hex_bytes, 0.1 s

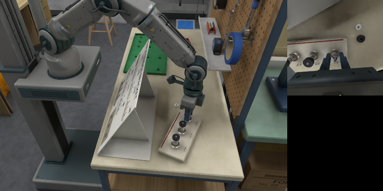R 169 672 638, 0 100 0, 45 0 90, 27. Base. Camera 1546, -1 66 75, 100 1 0

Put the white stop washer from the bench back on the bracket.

7FD8017D0800800800B4B800800800
